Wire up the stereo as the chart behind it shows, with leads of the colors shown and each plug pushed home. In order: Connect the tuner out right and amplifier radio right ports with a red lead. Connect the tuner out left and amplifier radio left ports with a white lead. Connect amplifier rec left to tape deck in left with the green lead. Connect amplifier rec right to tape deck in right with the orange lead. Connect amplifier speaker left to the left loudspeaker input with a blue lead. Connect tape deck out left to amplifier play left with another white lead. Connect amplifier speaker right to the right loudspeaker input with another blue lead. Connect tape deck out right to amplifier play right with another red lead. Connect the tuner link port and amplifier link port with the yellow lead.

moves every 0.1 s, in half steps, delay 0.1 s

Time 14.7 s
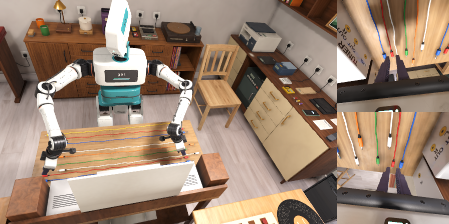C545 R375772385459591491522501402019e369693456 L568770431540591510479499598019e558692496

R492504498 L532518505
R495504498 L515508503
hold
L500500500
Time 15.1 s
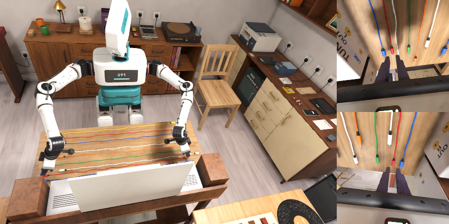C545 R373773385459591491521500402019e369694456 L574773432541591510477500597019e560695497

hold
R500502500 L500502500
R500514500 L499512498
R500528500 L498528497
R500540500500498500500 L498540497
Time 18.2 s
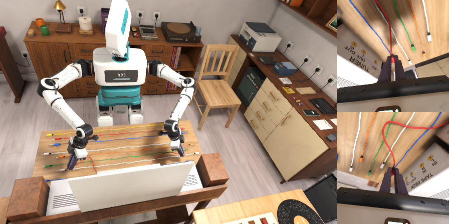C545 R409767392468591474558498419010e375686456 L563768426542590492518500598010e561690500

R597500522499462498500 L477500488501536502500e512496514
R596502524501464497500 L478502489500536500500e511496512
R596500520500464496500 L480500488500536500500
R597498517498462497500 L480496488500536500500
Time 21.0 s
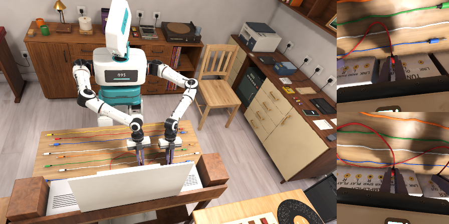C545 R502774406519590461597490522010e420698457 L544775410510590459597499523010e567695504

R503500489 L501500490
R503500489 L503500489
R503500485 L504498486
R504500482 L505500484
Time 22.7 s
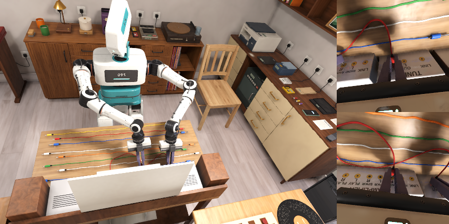C545 R503775405518591462597490523010e422699458 L544774407510591459597500523010e565696502

L505502484
L504502482
L505502484
hold
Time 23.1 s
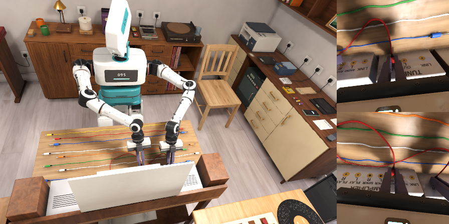C545 R503774404519590461597490523010e421699457 L545774406510591460597500523010e564696501

L505504484
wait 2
R500502500
R499500503
hold
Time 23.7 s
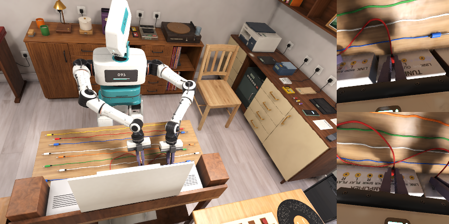C545 R503774405519590461597489523010e421699457 L545774406510591460597500523010e564696501

R500502500
R501504497
R502504492
R502504487
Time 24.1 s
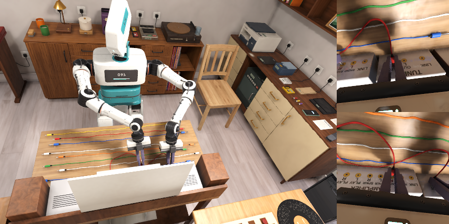C545 R503774405519590461597489523010e421698457 L545774406510591460597500523010e564696501

R502502487
R503502485
R503502485
R505502484
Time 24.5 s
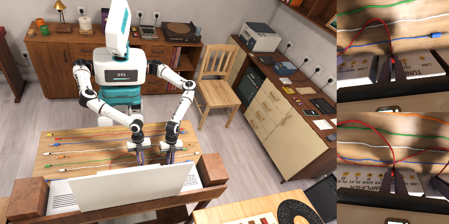C545 R503774404519590462597489523010e422699458 L545774406510591460597500523010e564696501

R505502484
R505502481
R506502478 L504502482
R506502478
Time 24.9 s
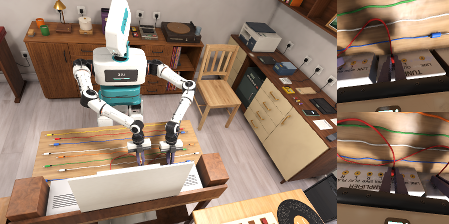C545 R503774402518591462597490522010e423700458 L545774406510591460597500523010e564696501

hold
R505502484
hold
hold
R503502494 L503502494
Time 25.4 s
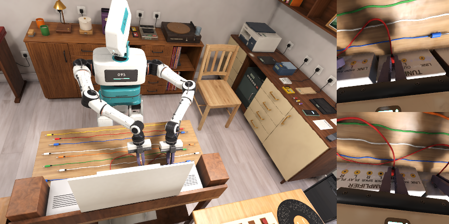C545 R504774402518591463597490522010e424700459 L545774406510591461597500523010e564697501

R501502502 L501502502
R499502503 L500502504
hold
hold
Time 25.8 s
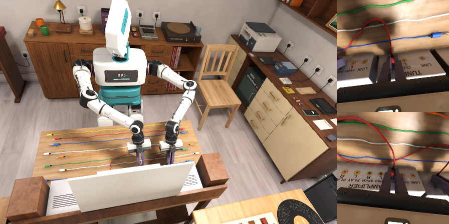C545 R504774402519590461597489523010e422699458 L545774406510590458597500523010e565696502

hold
hold
R501502502501500502514 L500502504502500499514
R501502502501500502509 L500502504502500499509
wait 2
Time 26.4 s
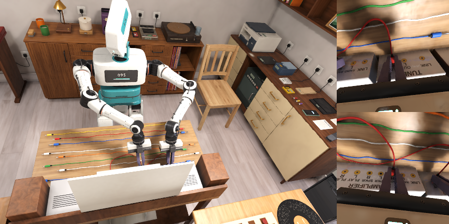C545 R504774402518590461597490522012e423699458 L545774406510590458597500523014e565696502

hold
hold
R497490504 L500492504
R493476513 L497478511
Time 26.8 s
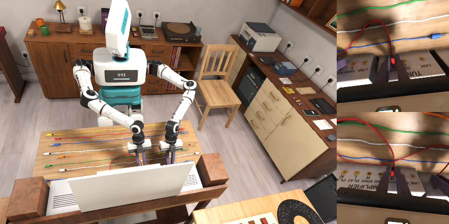C545 R504774402518590461597490523019e423700458 L545775406510591459597499523019e565696502

R478460519500504500500 L499462523500496500500
R459452521500512500500 L507450533500488500500
R438462512501522502500 L519458535500478500500e515472523
R421484498504530503500 L532482528500470500500e509480516
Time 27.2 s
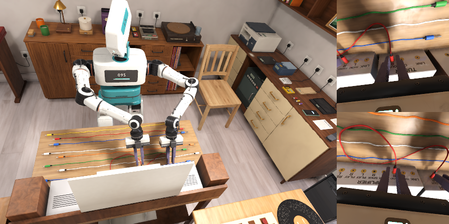C545 R499767405517590460598490519019e417693456 L545767411512590459596499527019e568693506

R411500488504536503500 L538502522500466500500e504490507
R410504486502538503500 L538506520501464502500
R414502489502538503500 L537504521500462500500
R416504489502538503500 L536506523502462499500
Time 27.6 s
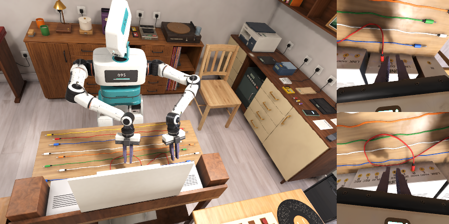C545 R481765404505591458599491494019e406688454 L552765417521590463587500549019e570690508

R415506488502538503500 L535506522502462499500
R416506489502538503500 L537504521500462500500
R419506490504538503500 L535504522500464500500
R422504491504538503500 L535504522500464500500
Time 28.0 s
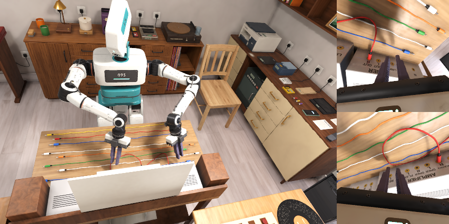C545 R462766401492591460594493465019e399687454 L560766421531590471569500572019e570690508

R421504489502538503500 L534504520500462500500e494496494
R421502489502538503500 L535504522502462499500
R422502491502538503500 L533502523502464499500
R423504490502538503500 L532504521500464500500
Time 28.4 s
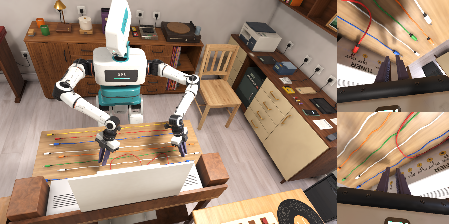C545 R445767399480592466580496440019e392687454 L568767426538590481546500589019e569690508

R422506491502538503500e478500501 L532504521500462500500
R417506491502538503500e476498502 L532504521500462500500
R415504490501538502500 L533504523500464500500
R415504490502538503500 L536504523500464500500
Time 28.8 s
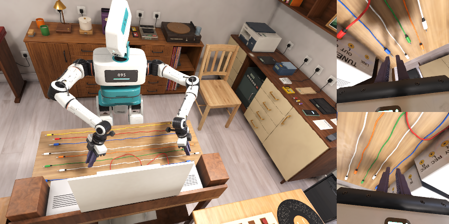C545 R427768397469592475560498420019e387687454 L575768431542591492519500598019e568691507

R415504490502538503500 L535504522500462500500
R415502492502538503500 L534504520500464500500
R418506493501532502500 L539506524502468499500e497500499
R424514494501522502500 L546516529502476499500
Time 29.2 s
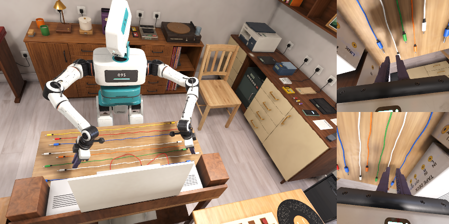C545 R408768395462591486534500406019e380689454 L583769436542591504492500600019e568693506

R437518498501512502500 L545518528500484500500
R454518500501506502500 L536518523
R472512499 L523510512500498500500
L509504504
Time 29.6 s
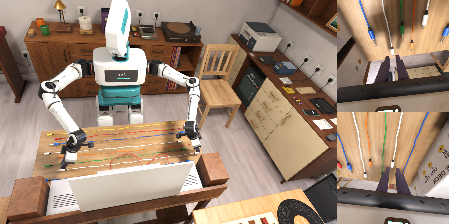C545 R395772395460591491523501403019e374691455 L592772442541591510479499598019e570694508

hold
L500500500
hold
R500500500
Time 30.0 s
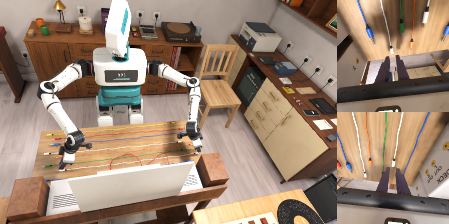C545 R393773395459591492523501403019e373691455 L593773442541591510478499598019e571694508

R500502500 L500502500
R498514501498500501500 L500514500
R497528499 L498530501
R497540499 L498540501
R497542499 L499544498497500499500
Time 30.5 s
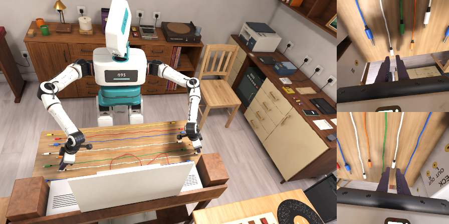C545 R393775395459591491523500403019e373692455 L593776442541591510478499598019e570696508

R497536499497500499500 L499538498
R498528501 L499528498
R498516501 L499516498
hold
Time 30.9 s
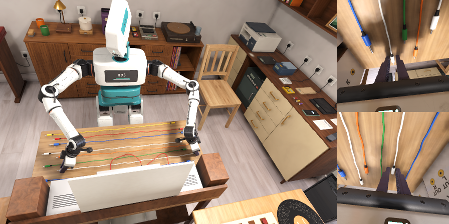C545 R392783395459591490523499403019e373696455 L593784442541591509478500598019e570700507

hold
R499502498500500500481 L500504500500498500480
hold
hold
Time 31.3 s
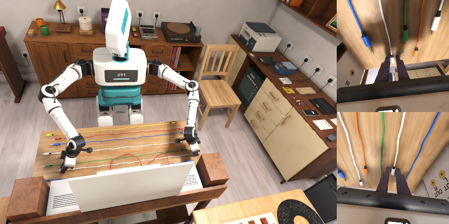C545 R392784395459591490523499403019e373697455 L593784442542590509478500597020e570700507

hold
hold
R502502499
hold
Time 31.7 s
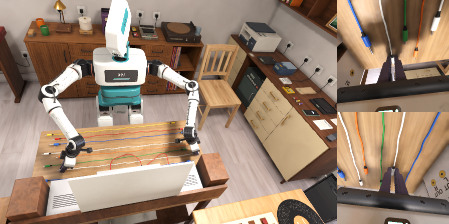C545 R392784395459591490522499403011e373697455 L593784442542590509478500597011e570700507

hold
R506484499 L497488499
R512464500 L494468497500502500500e500480500
R520444503500496500500 L488444495500504500500e500466504
R531436506500492500500 L480432493500506500500
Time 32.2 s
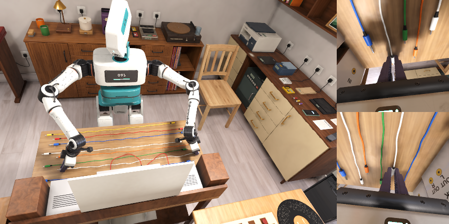C545 R393780395459591490523499403011e373695455 L592781442542590509478500598010e570698507

R556442510499484498500 L473440488501516502500
R580458513499474498500e523470501 L467456482501528502500
R592478513498466497500e529478498 L466476480502536499500
R594494512497464495500e529484498 L469490481500536500500
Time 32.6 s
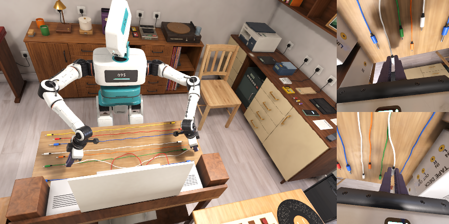C545 R405768397462591484535498406011e376688455 L586769439542591504491500600010e570692509

R592500513499464494500e528494496 L470498480500536500500
R592500513499462494500e528498496 L470500480500536500500
R589502512497462495500 L471500482500536500500
R587502513497464495500 L473500481500536500500
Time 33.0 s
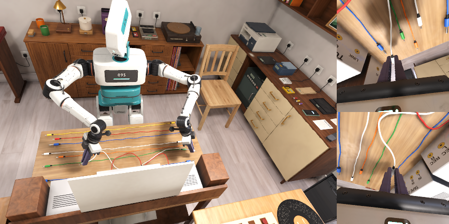C545 R425767399471592473559495419011e382686455 L580767435542590492518500598010e571690510

R587500513497464495500 L471500482501536502500
R589500512497462495500 L470500483501536502500
R590500514497462495500 L471498482498536501500e506492510
R590500514497464495500 L471498482498536501500
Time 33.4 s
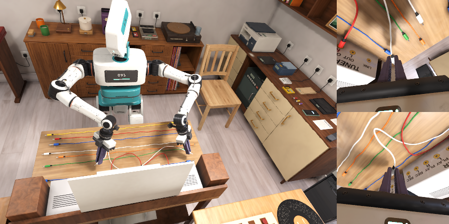C545 R445767402483592464579491439011e389686454 L573767431538591482545500590010e573691512

R588500515497464495500 L470498483500536500500
R587500513497462495500 L470500483500536500500
R588498515497462495500 L470500483500536500500
R591498516497464495500 L471500484500536500500
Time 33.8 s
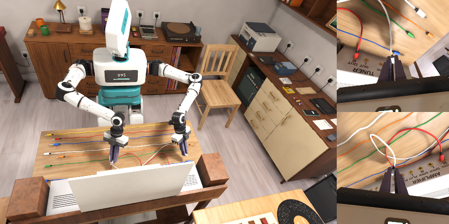C545 R464768405497591460592487464011e396687454 L567767427532591472567500574010e574690514

R592498517497464495500 L471500484500536500500
R590498518497462495500 L470502483501536502500
R590498518497462495500 L467502482501536502500
R589502517497464495500 L467500482500536500500e500500500
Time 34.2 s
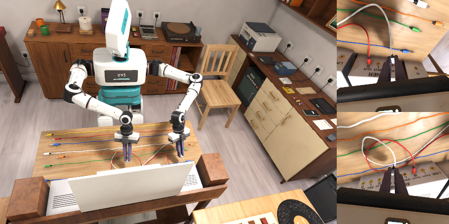C545 R484767409511591459598484491011e405689454 L560767423522591464585500553010e574691515

R587506513497466495500 L468502484500534500500e499500498
R581508510497470495500 L472506483498530501500e497502495
R564520501498480497500 L481520478498522501500
R547530490498488497500 L491532475500516500500
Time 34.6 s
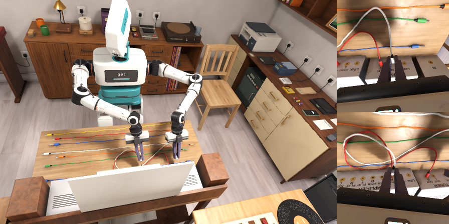C545 R503768412524589462597481516011e415694456 L553768419513591460595500530010e574691514

R529532486498494497500 L496534477
R516526487499496498500 L499526482
R508514493 L501514490
hold
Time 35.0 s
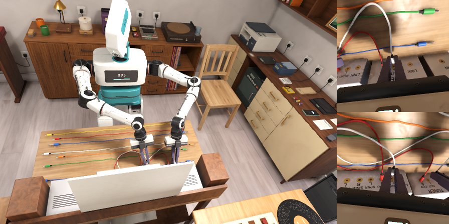C545 R511774410528589463595480523011e421700457 L552774414510591459597500523010e572695510

R500500500 L500500500500502500500
hold
hold
hold
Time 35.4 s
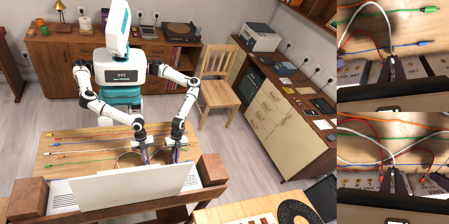C545 R511775410528589463595480523011e422700457 L552775414509591459598500522010e572695510

R501496497503502501500 L499500498
R502492495 L500500496
R502494492503500501500 L501498493
R503496489 L501498490
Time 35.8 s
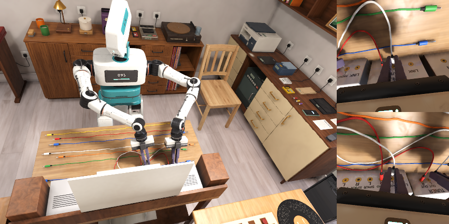C545 R511774409527589464595480522011e422700458 L552775413509591459598500522010e571695509

R502498487 L503500489
R502500487 L501500490
R503500489 L501498490
R503498489 L501498490
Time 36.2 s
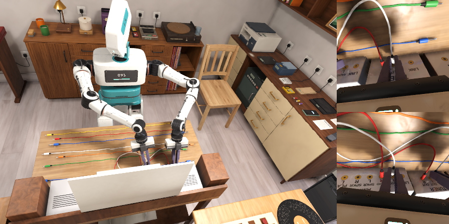C545 R512774406527590465595480522011e424701458 L553775411509591459598500522010e570696508

R503498485 L503500489
R504498482 L505500488
R502496483 L504500486
R502496483 L504500486
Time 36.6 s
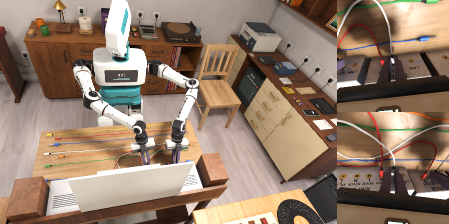C545 R512774405527590466595480522011e426702459 L553774409509591460598500522010e569696507

R503496480 L505500484
R504498475 L505500481
R504498475 L505502481
hold
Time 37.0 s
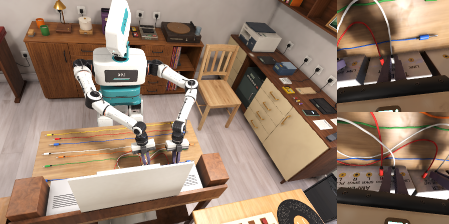C545 R513774403526590467596480522011e428703460 L553774408509591460598500522010e568697505

hold
R501496493 L503500496
R500496500 L501500502
R499496503 L499500503
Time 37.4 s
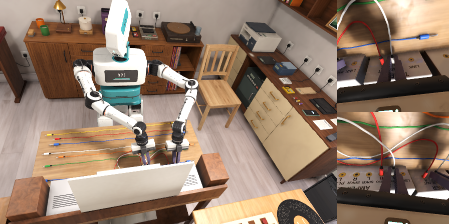C545 R513774403527590466595480522011e428703460 L553774408509591460598500522010e568697505

hold
L501500502
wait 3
R500498500
hold
hold
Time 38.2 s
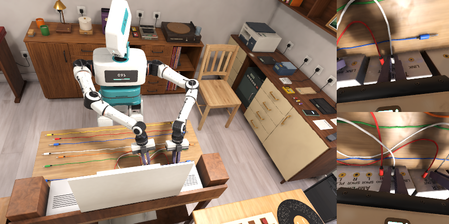C545 R513774403527590465595480522011e427703460 L553774408509591459598500522010e569697506

hold
R498498501500500500515 L499500503500498500514
R498498501500500500509 L499500503500498500509
L500500504502500499500
hold
R501500502
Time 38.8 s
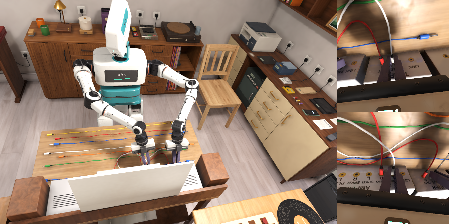C545 R512774403527590465595480522017e427703460 L553775408509591459597500522017e569697506

hold
R497496504 L498494501
R491476512 L496482509
R478460519500504500500 L494466522500496500500
